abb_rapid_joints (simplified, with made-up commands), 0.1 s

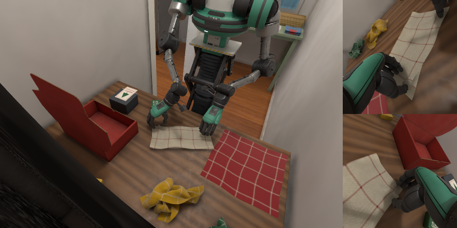R joints 45 -1 -60 51 -1 -78 92, 563 -40 29, 1 0 -100, 77 -64 1, 36, tips 15 22 124, 21 73 125, 4 73 125, -13 71 122, -27 73 109. L joints 0 21 -19 102 7 -58 20, 454 177 28, 1 0 -100, -100 10 -1, 35, tips 15 -22 124, 21 -71 125, 4 -72 125, -13 -72 122, -27 -74 109. Torso joints 380. Base. Camera 1049 300 694, -62 -34 -70, -51 86 4
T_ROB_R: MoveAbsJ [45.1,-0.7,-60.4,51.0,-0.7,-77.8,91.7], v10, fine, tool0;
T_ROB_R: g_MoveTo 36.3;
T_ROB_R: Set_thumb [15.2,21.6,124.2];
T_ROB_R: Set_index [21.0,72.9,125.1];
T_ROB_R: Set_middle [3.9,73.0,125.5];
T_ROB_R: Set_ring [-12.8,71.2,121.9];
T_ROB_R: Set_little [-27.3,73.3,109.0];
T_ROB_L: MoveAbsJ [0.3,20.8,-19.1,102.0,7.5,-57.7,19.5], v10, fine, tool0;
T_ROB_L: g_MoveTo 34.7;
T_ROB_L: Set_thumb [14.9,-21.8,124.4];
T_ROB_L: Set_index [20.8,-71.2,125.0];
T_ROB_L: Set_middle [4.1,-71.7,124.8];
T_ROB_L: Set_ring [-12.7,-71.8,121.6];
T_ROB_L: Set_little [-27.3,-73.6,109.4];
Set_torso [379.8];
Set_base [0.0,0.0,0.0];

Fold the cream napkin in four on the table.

T_ROB_R: MoveAbsJ [45.1,0.5,-59.8,54.4,-0.4,-80.2,90.8], v150, fine, tool0;
T_ROB_R: g_MoveTo 29.8;
T_ROB_R: Set_thumb [15.2,27.6,123.2];
T_ROB_R: Set_index [21.0,69.9,125.1];
T_ROB_R: Set_middle [3.9,71.2,124.7];
T_ROB_R: Set_ring [-12.8,68.1,122.0];
T_ROB_R: Set_little [-27.3,69.3,109.0];
T_ROB_L: MoveAbsJ [0.5,21.3,-18.7,104.3,8.1,-60.1,19.5], v100, fine, tool0;
T_ROB_L: Set_thumb [14.7,-21.4,124.5];
T_ROB_L: Set_index [20.7,-71.9,125.6];
T_ROB_L: Set_middle [3.6,-72.6,125.5];
T_ROB_L: Set_ring [-12.6,-71.8,121.6];
T_ROB_L: Set_little [-27.9,-73.3,109.4];
